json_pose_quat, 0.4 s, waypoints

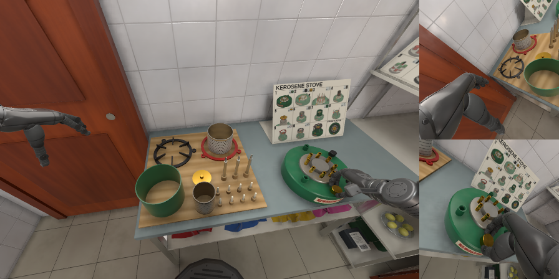R 395 -426 91, 8 0 -100, 100 -5 8, 26, tips 15 26 125, 24 66 125, 6 68 124, -10 43 56, -22 42 51. L 331 415 314, 1 0 -100, -97 26 -1, 96, tips 15 12 123, 21 -106 124, 4 -106 125, -13 -107 122, -28 -104 102. Base. Head 5 45. Camera 70 6 632, 70 6 -71, 9 -100 0
{"right": {"position": [0.395, -0.426, 0.091], "rotation": [0.029, 0.723, 0.690, 0.028], "gripper": 0.026, "thumb": [0.015, 0.026, 0.125], "index": [0.024, 0.066, 0.125], "middle": [0.006, 0.068, 0.124], "ring": [-0.010, 0.043, 0.056], "little": [-0.022, 0.042, 0.051]}, "left": {"position": [0.331, 0.415, 0.314], "rotation": [0.003, -0.609, 0.793, -0.001], "gripper": 0.096, "thumb": [0.015, 0.012, 0.123], "index": [0.021, -0.106, 0.124], "middle": [0.004, -0.106, 0.125], "ring": [-0.013, -0.107, 0.122], "little": [-0.028, -0.104, 0.102]}, "base": [0.000, 0.000, 0.000], "head": [0.087, 0.787]}

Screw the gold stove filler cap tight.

{"right": {"position": [0.396, -0.424, 0.091], "rotation": [0.031, 0.771, 0.635, 0.026], "gripper": 0.010, "thumb": [0.023, 0.059, 0.113], "index": [0.022, 0.053, 0.121], "middle": [0.006, 0.057, 0.120], "ring": [-0.010, 0.042, 0.056], "little": [-0.021, 0.041, 0.051]}, "left": {"position": [0.332, 0.416, 0.313], "rotation": [0.003, -0.609, 0.793, -0.002]}}
